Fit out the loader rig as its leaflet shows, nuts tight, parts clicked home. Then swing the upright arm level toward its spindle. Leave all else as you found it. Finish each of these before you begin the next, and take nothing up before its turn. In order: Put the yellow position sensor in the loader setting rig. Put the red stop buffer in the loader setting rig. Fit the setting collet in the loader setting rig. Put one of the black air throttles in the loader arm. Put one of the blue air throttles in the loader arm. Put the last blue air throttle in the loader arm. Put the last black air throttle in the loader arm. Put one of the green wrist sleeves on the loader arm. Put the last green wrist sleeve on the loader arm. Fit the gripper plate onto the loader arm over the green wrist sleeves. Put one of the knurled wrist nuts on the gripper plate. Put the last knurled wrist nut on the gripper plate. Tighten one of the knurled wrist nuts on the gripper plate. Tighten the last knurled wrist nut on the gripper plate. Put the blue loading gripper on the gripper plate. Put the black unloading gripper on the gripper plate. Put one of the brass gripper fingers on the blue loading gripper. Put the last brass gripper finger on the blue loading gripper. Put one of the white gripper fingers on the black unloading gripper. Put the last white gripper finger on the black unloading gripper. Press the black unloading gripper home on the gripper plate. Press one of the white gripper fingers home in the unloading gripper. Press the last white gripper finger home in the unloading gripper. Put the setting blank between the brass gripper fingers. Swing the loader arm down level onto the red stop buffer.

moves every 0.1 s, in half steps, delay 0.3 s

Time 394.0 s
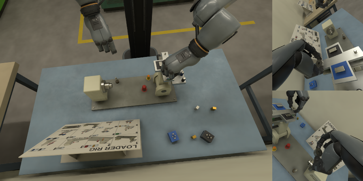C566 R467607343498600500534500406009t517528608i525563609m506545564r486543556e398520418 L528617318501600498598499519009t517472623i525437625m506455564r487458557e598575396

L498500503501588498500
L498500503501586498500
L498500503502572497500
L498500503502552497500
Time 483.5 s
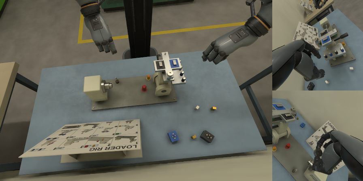C566 R466608343498600500534501406009t517528608i525562609m506545564r486543556e394527417 L569609328501600499593499536021t517480623i526427625m506457575r487460566e619567419

Re486528496
Re488526497
hold
hold
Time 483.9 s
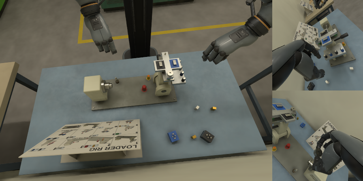C566 R467607343498600500534501406009t517528608i525562609m506545564r486543556e390533416 L569609328501600499593499536021t517480623i526427625m506457575r487460566e619565419

hold
hold
hold
R494498499
R485494498500502500500
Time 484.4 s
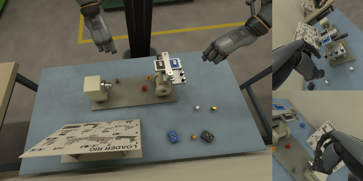C566 R467607343498600500534501406009t517528608i525562609m506545564r486543556e389535416 L569609328501600499593499536021t517480623i526427625m506457575r487460566e619565419

R473492498
R461490500500504500500
R452486500500506500500
R444484500500506500500e478504538
R441484503500506500500
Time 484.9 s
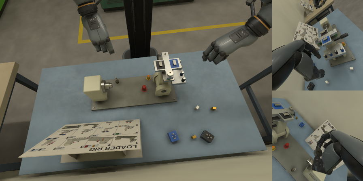C566 R462606343498600500533501406009t517528608i525562609m506545564r486543556e386536420 L569609328501600499593499536021t517480623i526427625m506457575r487460566e619565419

R441484505500508500500
R442486508502508501500
R445486507502508501500
R449488508500508500500
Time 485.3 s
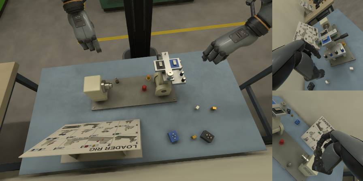C566 R450603343498600500529500404009t517528608i525562609m506545564r486543556e381538429 L569609328501600499593499536021t517480623i526427625m506457575r487460566e619565419

R454492508500508500500e479536532
R459494506499508502500
R464494502500508500500e482550515
R470500499502508501500e485550505
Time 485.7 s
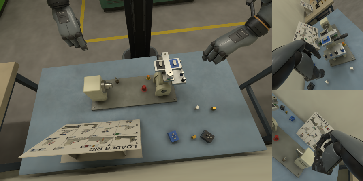C566 R439600345498600500523500403009t517528608i525562609m506545564r486543556e377543437 L569609328501600499593499536021t517480623i526427625m506457575r487460566e619565419

R483502493500508500500e490542494
R493506489500506500500e494536487
R504506489500504500500e498532480
R513510489e501534475
